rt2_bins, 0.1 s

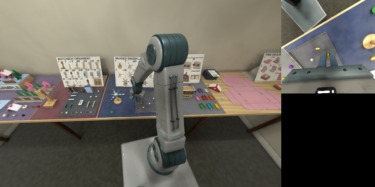R 467 59 88, 1 0 -100, 53 85 1, 12. Base. Camera 0 134 713, 65 -14 -75, -21 -98 0

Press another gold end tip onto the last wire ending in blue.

0 127 150 129 128 127 126 235 128 128 128
